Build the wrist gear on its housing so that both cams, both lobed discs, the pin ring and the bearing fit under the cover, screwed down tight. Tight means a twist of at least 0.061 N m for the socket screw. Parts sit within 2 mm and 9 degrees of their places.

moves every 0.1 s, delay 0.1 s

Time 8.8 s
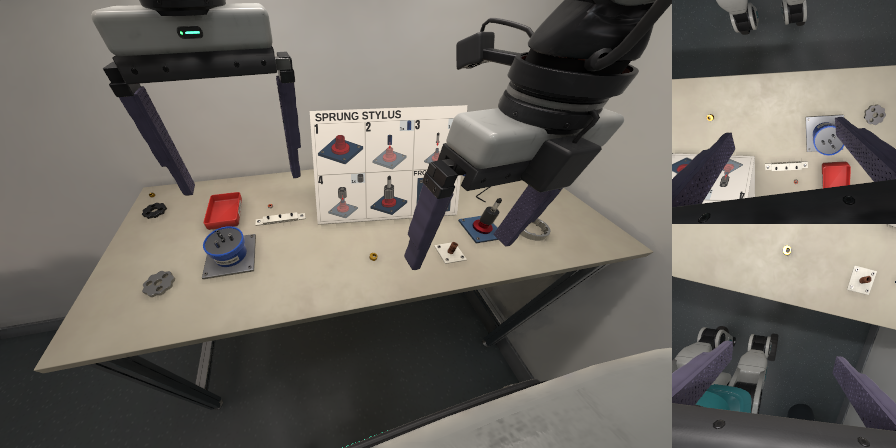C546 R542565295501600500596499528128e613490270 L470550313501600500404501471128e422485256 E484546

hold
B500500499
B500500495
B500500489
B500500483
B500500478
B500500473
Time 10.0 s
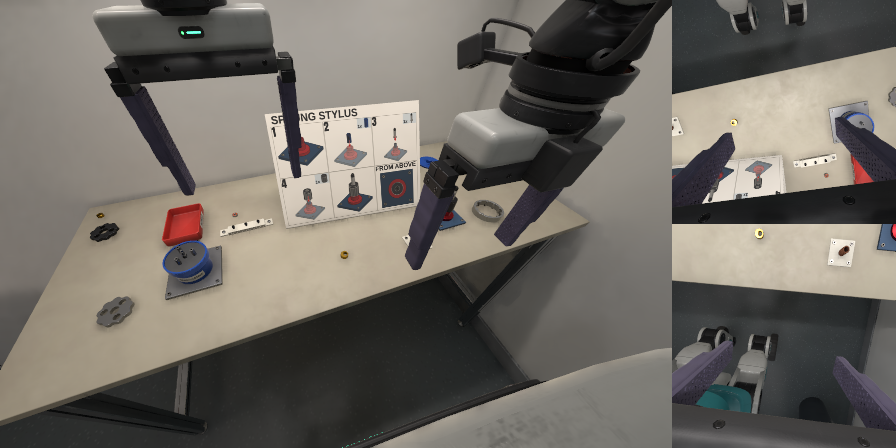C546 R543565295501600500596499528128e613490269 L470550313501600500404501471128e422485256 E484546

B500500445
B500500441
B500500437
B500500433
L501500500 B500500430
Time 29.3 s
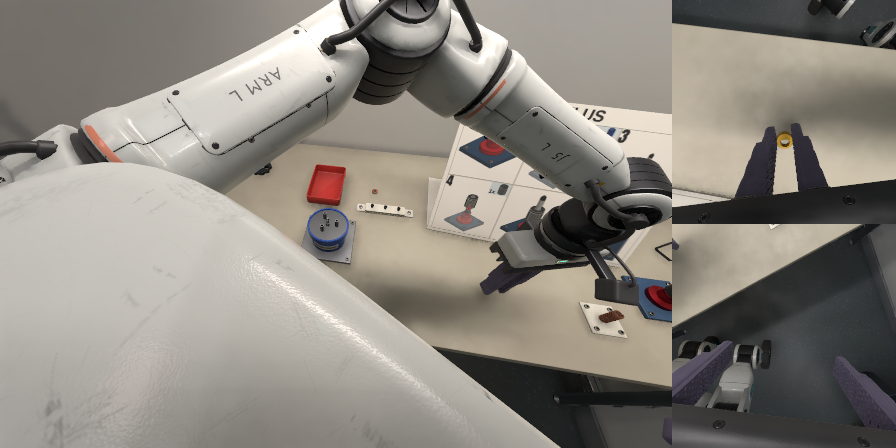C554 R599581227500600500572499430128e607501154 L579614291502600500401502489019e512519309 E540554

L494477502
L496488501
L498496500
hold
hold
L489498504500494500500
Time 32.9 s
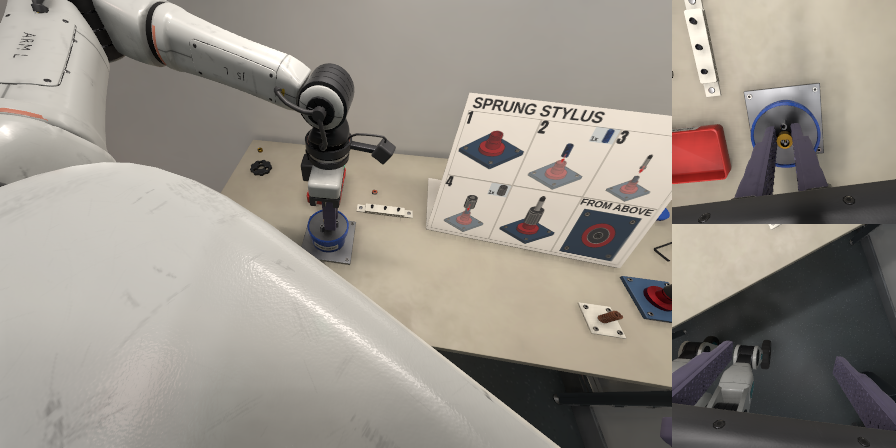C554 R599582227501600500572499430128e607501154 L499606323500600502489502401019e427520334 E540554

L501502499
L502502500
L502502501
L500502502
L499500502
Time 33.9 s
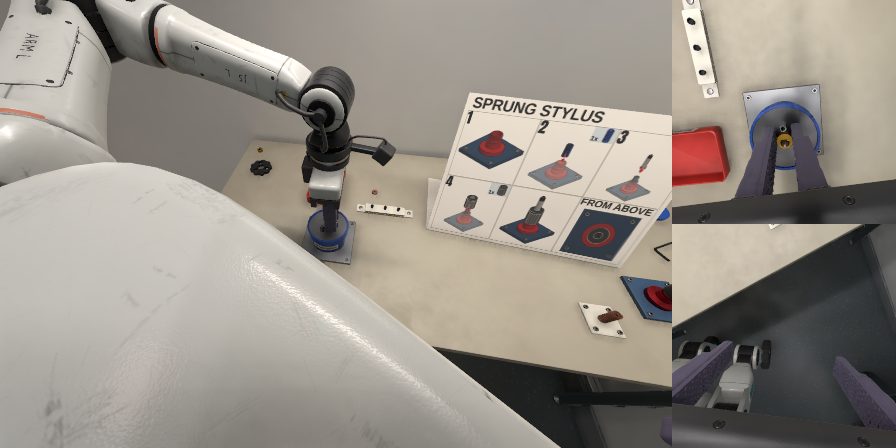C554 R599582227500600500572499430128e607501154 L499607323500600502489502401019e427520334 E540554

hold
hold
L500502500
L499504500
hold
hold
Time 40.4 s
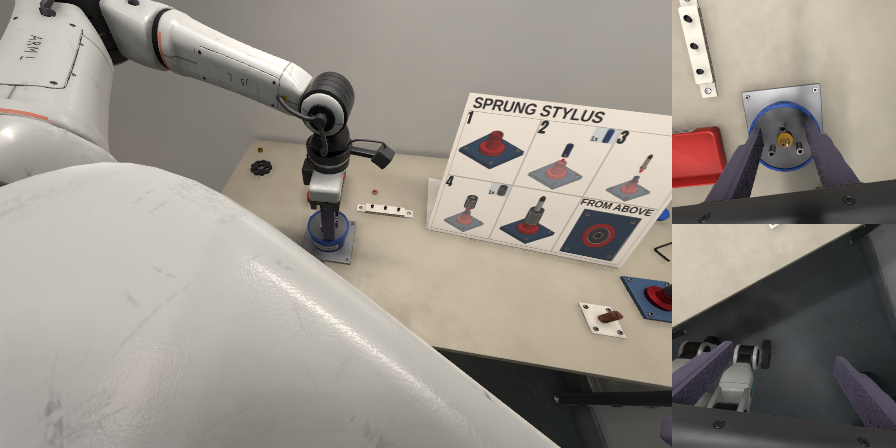C554 R599582227501600500572499430128e608501154 L499608323500600501489501401054e428521334 E540554

L493466508
L486455518
L471476530
L460502546
L456513553
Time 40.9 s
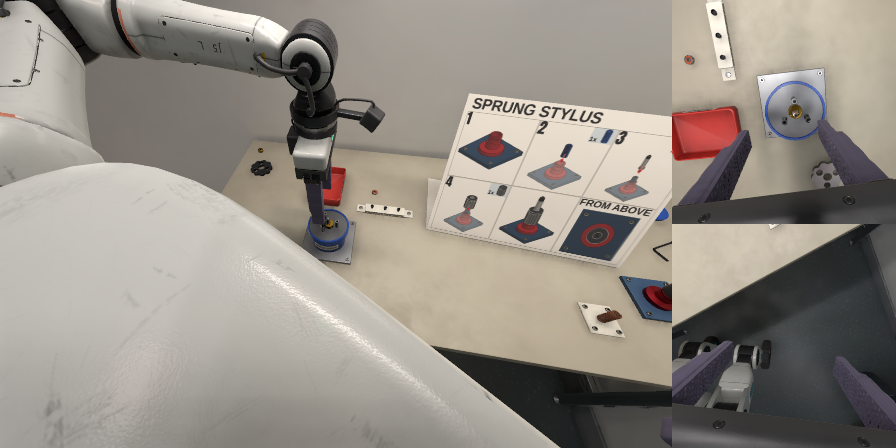C554 R599582227501600500572500430128e608501154 L492596331501600502489502401085e417521330 E540554

L456514552
L456514550
L455515550
L456514549
L458511548
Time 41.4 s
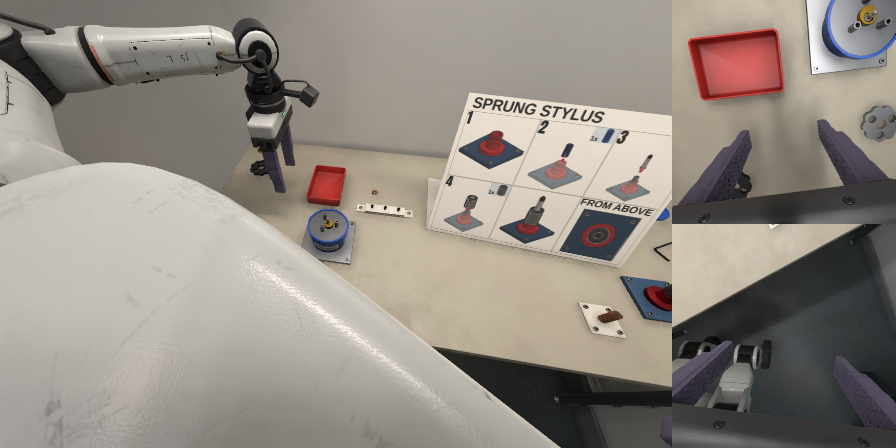C554 R599582227500600500572500430128e607501154 L468604358501600500489501401085e402531321 E540554

L461511545
L465512542
L473509534
L481506525
L488503516
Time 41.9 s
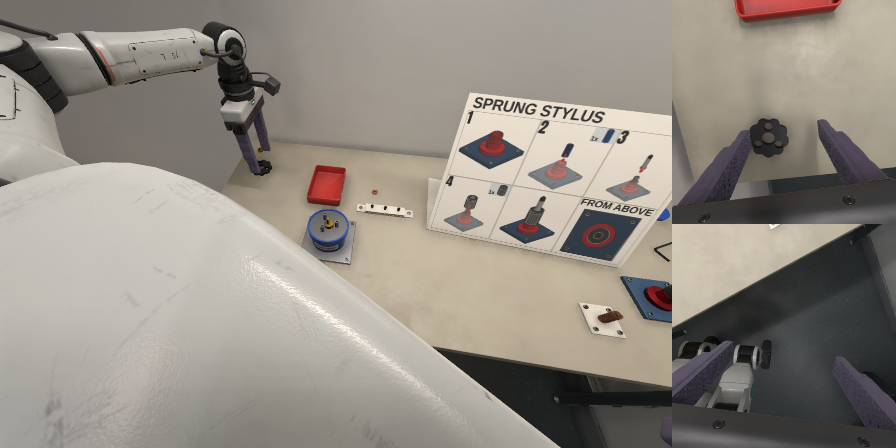C554 R599582227501600500572499430128e608501153 L448610381501600500489500401085e403533322 E540554

L493501510
L496501505
hold
L500500500
hold
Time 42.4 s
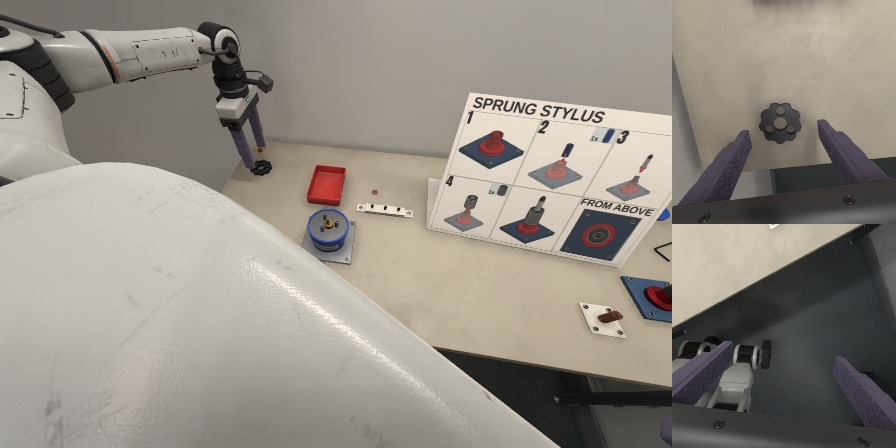C554 R599582227501600500572499430128e607501154 L444611386500600501489501401085e404532323 E540554

L500501500
L500509504e506496504
L501518506500499500500
L502522505500499500500
L500522502
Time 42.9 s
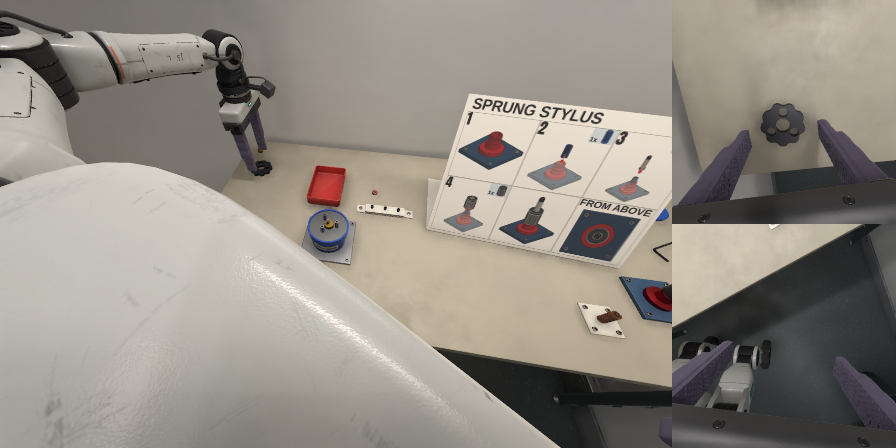C554 R599582227501600500572499430128e608501154 L444615387500600501489501401085e406532324 E540554

L500516500
L499510500
L500504500
L500501500
hold
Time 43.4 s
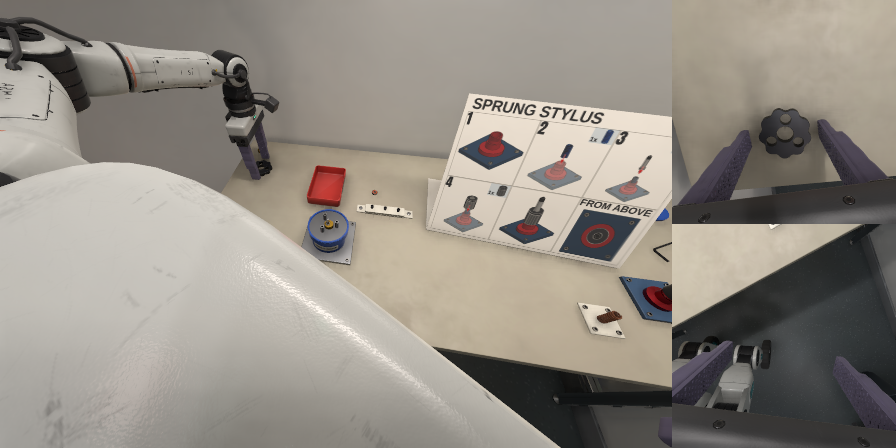C554 R599582227501600500572499430128e608501154 L444623388500600501490501401085e408533326 E540554

hold
L500500500500500500460
L500500500500500500460
L500500500500500500460
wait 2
L500500500500500500460
L500500500500500500490
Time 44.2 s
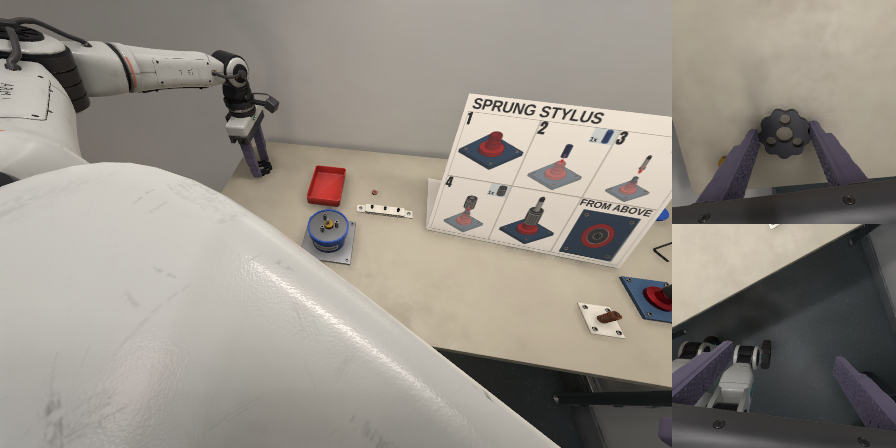C554 R599582227500600500572499430128e608501154 L444623388500600501490501401064e408533326 E540554

L500500500500500500490
L500495500500499500490
L500487499
L502477498500500500500
L504468496
L505467495
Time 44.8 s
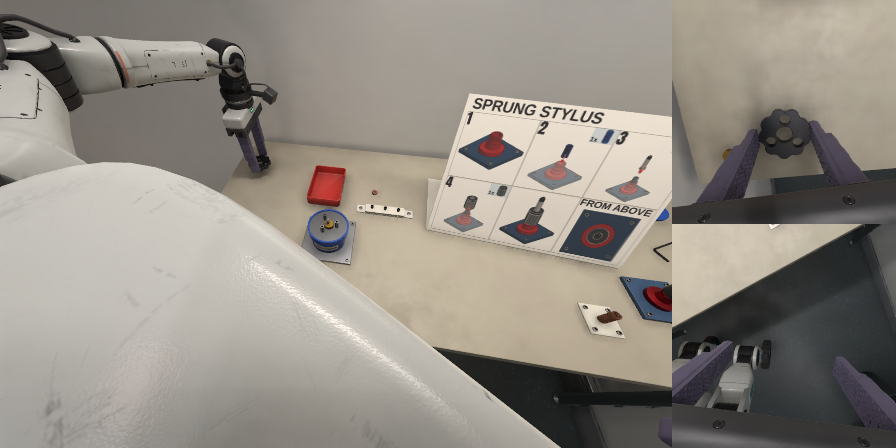C554 R599582227501600500572499430128e608501154 L445616387500600501490501400063e406532325 E540554

L503473494
L502483495
hold
hold
L500500500
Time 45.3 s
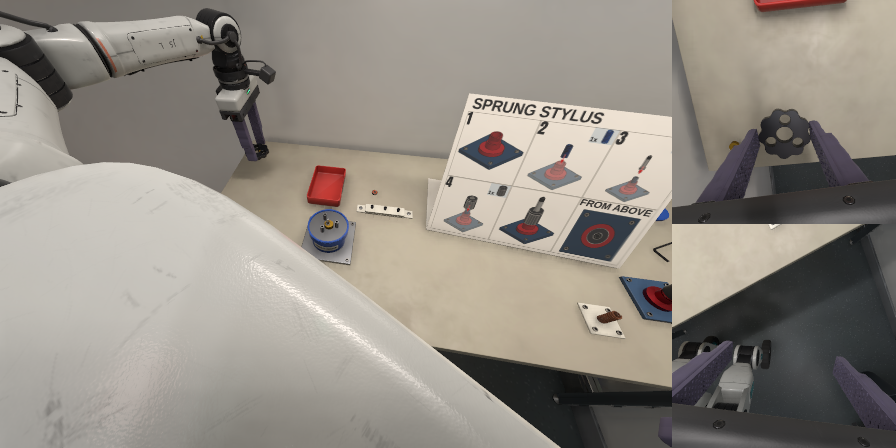C554 R599582227501600500572499430128e608501154 L446606385500600501490501401063e404532323 E540554

hold
L504498495
L511495487500499500500
L521491475
L531489463500498500500
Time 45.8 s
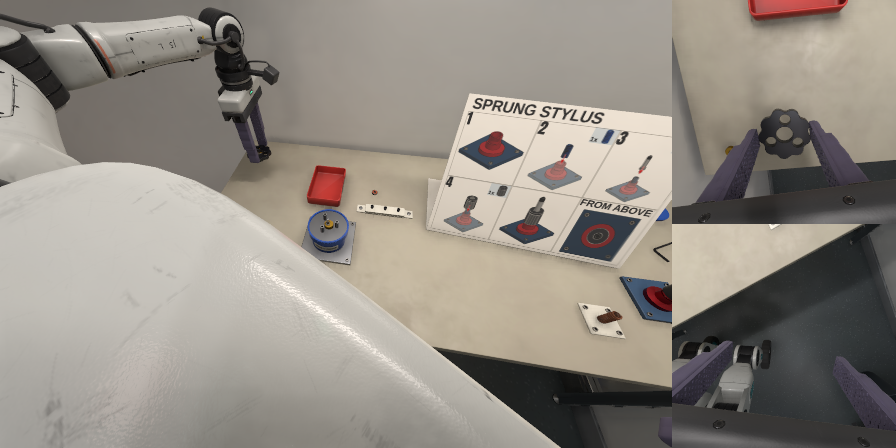C554 R599582227501600500572499430128e608501154 L449605381500600501491501400063e403532322 E540554

L537487455499497500500
L539485453499497499500
L539486453499497499500
L540488451499497500500
L541492449499497500500
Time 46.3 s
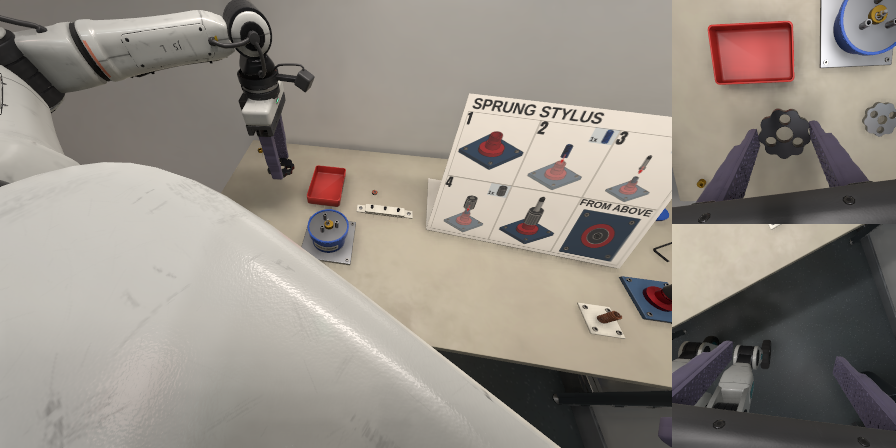C554 R599582227501600500572499430128e608501154 L468598359500600502496502400063e402532321 E540554

L543496447499497500500e521487514
L542500448498497499500e528484516
L540504453499497499500
L533508461499498499500
L523510471499498500500
